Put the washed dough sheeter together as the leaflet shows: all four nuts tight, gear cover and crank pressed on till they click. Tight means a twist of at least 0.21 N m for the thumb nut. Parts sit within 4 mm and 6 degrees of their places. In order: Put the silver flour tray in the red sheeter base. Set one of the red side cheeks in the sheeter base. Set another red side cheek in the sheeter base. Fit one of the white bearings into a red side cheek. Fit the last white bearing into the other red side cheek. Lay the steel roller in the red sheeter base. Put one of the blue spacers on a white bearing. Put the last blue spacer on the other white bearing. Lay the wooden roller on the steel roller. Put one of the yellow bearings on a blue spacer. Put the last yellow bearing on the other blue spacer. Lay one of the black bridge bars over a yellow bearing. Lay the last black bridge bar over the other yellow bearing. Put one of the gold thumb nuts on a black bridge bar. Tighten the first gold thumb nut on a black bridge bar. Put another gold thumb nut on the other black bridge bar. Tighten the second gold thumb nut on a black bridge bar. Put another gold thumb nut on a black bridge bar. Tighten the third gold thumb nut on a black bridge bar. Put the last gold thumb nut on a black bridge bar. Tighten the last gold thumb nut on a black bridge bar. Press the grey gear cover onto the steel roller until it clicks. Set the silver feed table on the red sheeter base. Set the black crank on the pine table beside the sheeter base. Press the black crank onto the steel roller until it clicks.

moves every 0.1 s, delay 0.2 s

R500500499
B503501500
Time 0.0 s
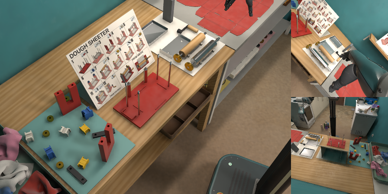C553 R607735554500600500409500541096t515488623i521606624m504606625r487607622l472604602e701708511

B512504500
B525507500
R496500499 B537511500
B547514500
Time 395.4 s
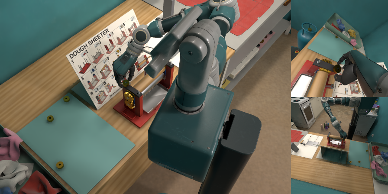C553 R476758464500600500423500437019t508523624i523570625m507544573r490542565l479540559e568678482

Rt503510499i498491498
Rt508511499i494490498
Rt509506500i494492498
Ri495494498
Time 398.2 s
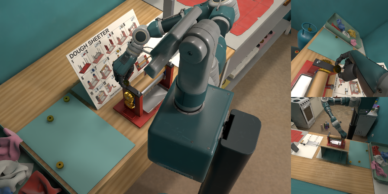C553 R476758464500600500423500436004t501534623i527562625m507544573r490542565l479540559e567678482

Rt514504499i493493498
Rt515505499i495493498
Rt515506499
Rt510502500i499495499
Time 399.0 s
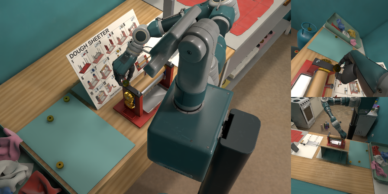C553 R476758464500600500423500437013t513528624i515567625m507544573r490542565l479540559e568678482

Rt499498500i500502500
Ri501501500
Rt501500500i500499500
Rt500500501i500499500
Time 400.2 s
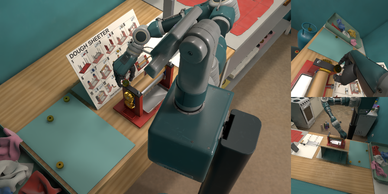C553 R476759464500600500423500437023t515521624i515573625m506544574r490541566l479539560e568678482

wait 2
R500500498
R501501498
hold
R501500499
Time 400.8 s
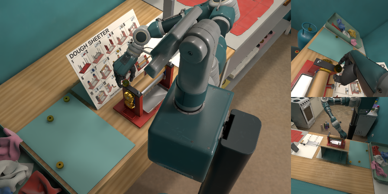C553 R477759464500600500423500437023t515520624i515574625m506544574r490541566l479539560e568678482

R500500499
hold
R500500499
hold
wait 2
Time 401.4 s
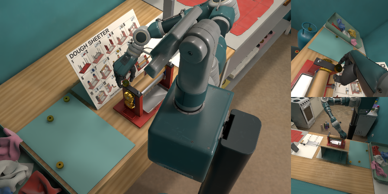C553 R477760464500600500423500437023t515520624i515574625m506544574r490541566l479539560e567678482

hold
R500498498
R500497497
hold
R500497498
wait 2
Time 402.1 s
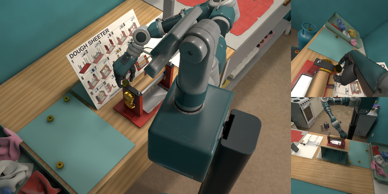C553 R477759464500600500423500437023t515520624i515574625m506544574r490541566l479539560e567678482

R501499498
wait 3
Rt500505500i500496500
hold
Rt500505500i500495500
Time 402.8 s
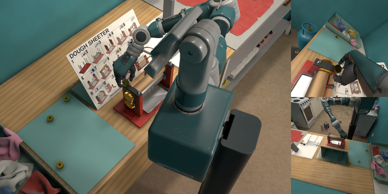C553 R477759464500600500423500437023t515520624i515574625m506544574r490541566l479539560e568678482

Rt500504500i500495500
Rt500504500i500495500
Rt499500500i500499500
Rt500504499i500495499l500500499
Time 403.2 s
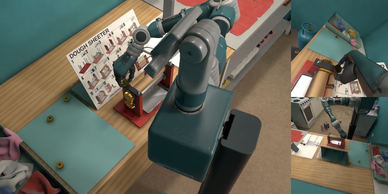C553 R477759464500600500423500437015t515526625i515569626m506544574r490541566l479539560e568678482

Rt501509497i501490497m500500497r500500497l500500498
Rt501513497i502487497l501500497
Rt501512497i502488497m500500497r500500497
Rt501512497i502488497m500500497r500500497l501501497
Rm500500497
Rm500500497r500500497l500500498
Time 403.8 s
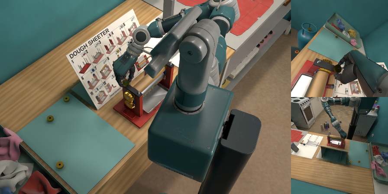C553 R476759464500600500423500437013t515527624i515567625m506544571r490541563l479539557e568678482

Rm500500497r500500497l500500498
hold
Rm500500497r500501497l500501498
hold
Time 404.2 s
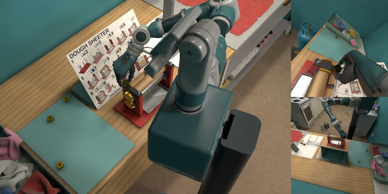C553 R476759464500600500423500437013t515527624i515567625m506544566r490541559l479540553e568678482

hold
Rm500501498r499501499l500501499
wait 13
Rt501506499i501494499
Rt500501500i500499500
Rt500499500i500501500
Rt500498500i500502500
Rt500498500i500502500
Rt500498500i500502500
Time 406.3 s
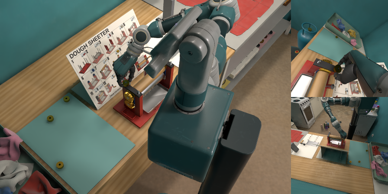C553 R477759464500600500423500437016t515526624i515569626m506545563r490542556l478541551e568678482

Rt500497500i500502500m500500501r500500501l500500501
Rt500497500m500499505r500500503
Ri500501500m500499506r500499503l500498505
Rt500498500i500501500m500500506r500498507l500499503
Rm500500506r500499505
Rm500500505r500500504l501499503
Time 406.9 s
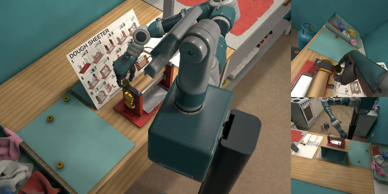C553 R477759464500600500423500437021t515522624i515572626m506544567r490542559l478541553e568678482

Rm500499503r500500502
Rm500500502r500500502l501499503
hold
Rl500500502
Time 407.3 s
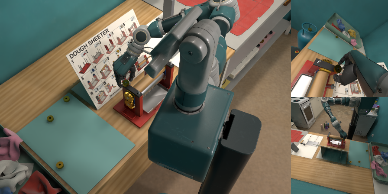C553 R477759464500600500423500437022t515521624i515573626m506544573r490540565l479539557e568678482

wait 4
R500500499500493500500
R500500499500481500500
R500499499500471500500
R499499498500467500500
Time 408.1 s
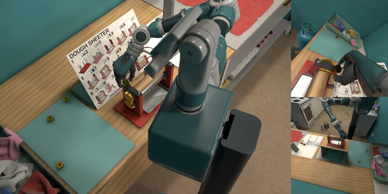C553 R477759464500600500423500436022t515521624i515573626m506544574r490540566l479539560e567678482

R500499498500466500500
R500500498500466500500
R500499498500467500500
R500499498500467500500
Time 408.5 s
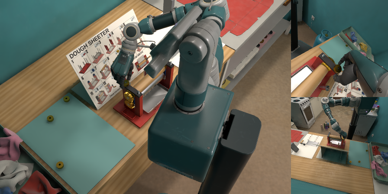C553 R476759464500600500459500409022t515521624i515573626m506544574r490540566l479539560e558681485

R500499498501467500500
R501500498501467500500
R501500499501467499500
R501499499500467499500
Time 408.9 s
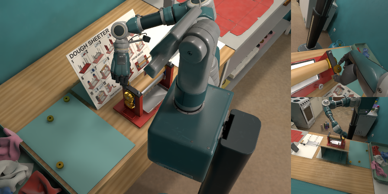C553 R476759464499600500504500400022t515521624i515573626m506544574r490540566l479539560e547683486

R500499499500466500500
R500499499500467500500
R500500499501467500500
R500500498501467500500
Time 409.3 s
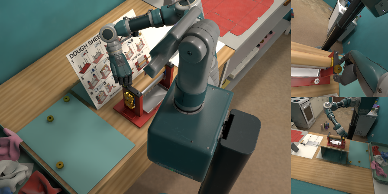C553 R476759464500600500548500413022t515521624i515573626m506544574r490540566l479539560e537685487

R501500498501467499500
R501499498500467499500
R501499498500474500500
R501499498500486500500
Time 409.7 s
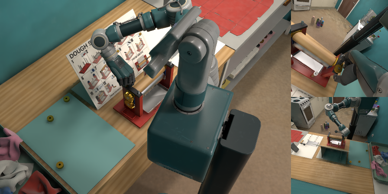C553 R476759464500600500583500443022t515521624i515573626m506544574r490540566l479539560e529687486

R501499499501496500500
hold
hold
hold
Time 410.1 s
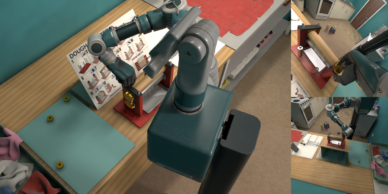C553 R476759464500600500594500465022t515521624i515573626m506544574r490540566l479539560e526687485

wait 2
Rt500505500i499494500
hold
Ri500494500
Rt500504500i501493500
R501500499t500504500i500498499
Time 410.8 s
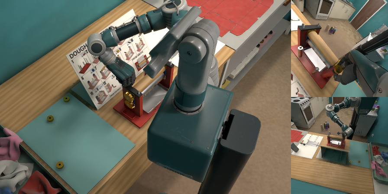C553 R476759464500600500594500465019t515523624i515570626m506544574r490540566l479539560e525687485

Rt500504500i500499499
Rt501502499i501493498
Rt501507498i502488498m500500498r500500498l500501498
Rt501511497i502483496m500500497r500500497l501500497
Rt501512497m500500497l501500497
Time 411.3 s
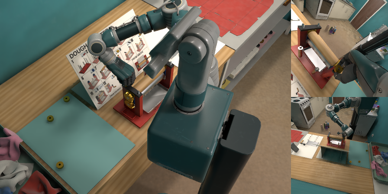C553 R476759464500600500594500465013t515527624i515567625m506544574r490540566l479539560e526687485

Rm500500497r500500497l501501497
Rm500500497r500500497l501500497
Rm500500497l500500498
R500499498m500500497r500500497l500500498
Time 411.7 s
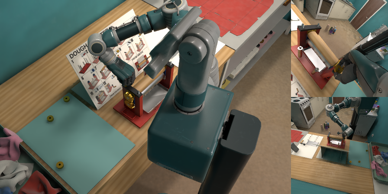C553 R476759464500600500594500465012t515527624i515565626m506544571r490540562l479539556e526687485

hold
Rm500500497r500501497l500501498
hold
Rm500500497l500501498
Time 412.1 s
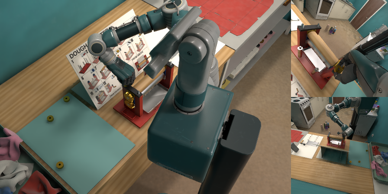C553 R476759464500600500594500465012t515527624i515565626m506544567r490540559l479540554e526687485

hold
Rm500501498r500501499l500501499
hold
hold
Rr499501499
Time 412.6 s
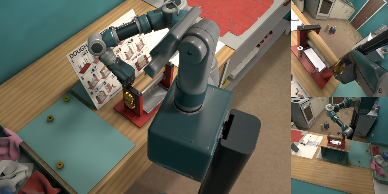C553 R476759464500600500594500465012t515527624i515565626m507544563r490541557l478541551e526687485

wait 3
R501499499500503500500
R501499499500510500500
R500500499500515500500
R501500498500517500500
R501499498500517500500
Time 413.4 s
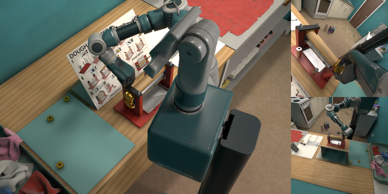C553 R476759464500600500593500462013t515527624i515565626m507545563r489542556l478542551e526687486

R500499498500517500500
R500499498500517500500t506513497i502487496r500501500
R500499498500517501500
R501499499500517501500t509513497
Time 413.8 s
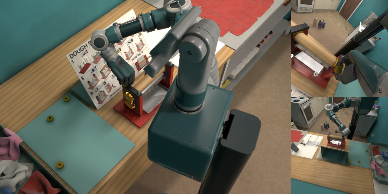C553 R477759464500600500581500442013t511527624i515564625m507545563r489542556l478542551e530688486

R501499499500515500500
R501499499500511500500
R500499499500507500500t512513497
R500499499500506501500
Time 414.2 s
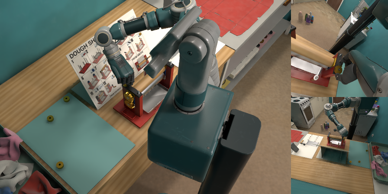C553 R477759464500600500565500424013t509527624i516564625m507545563r490543556l478542551e534688486

R501499498500506500500
R501499498500507500500
R500499499500499500500
hold
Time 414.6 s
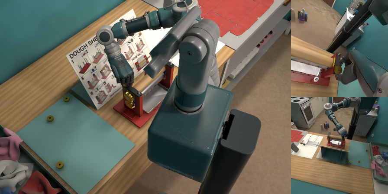C553 R477759464500600500558500418013t510527624i516564625m507545563r490543556l478542551e535687486

hold
hold
hold
R501499499500500500500t508510498i500492498
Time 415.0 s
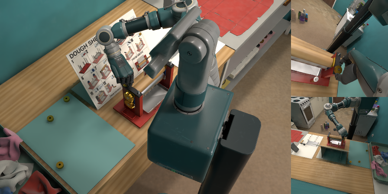C553 R477759464500600500559499419013t511526624i516564625m507545563r490543556l478542551e535688486

Rt502503500i500498500
Rt500499500i500501500
Rt500498500i500501500
R500500498t501498500i500501500
Rt501498500i500502500
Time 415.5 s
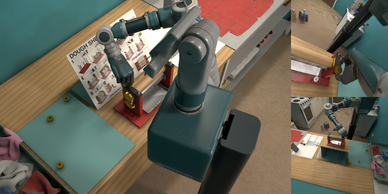C553 R477758464500600499560499420015t510525624i516566626m507545563r490543556l478542551e535688486

Rt502495500i500507500m500499502r500499502l500499501
Rt503497500m500499506r500498503l500499504
Rt503498500i499504499r501497504l500499503
Rm500500506r500499506l501499505
Rt501500500i499500500m500500506r500500504
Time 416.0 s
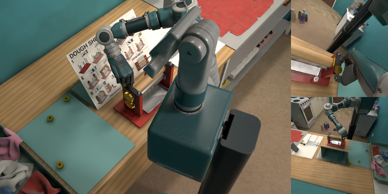C553 R477759464500600499559499419022t512521624i516572626m507544565r490542558l478541552e535688486

Rt501500500r500500502l500500503
Rm500500503r500500502l500500502
Rr500500502
Rr500500502
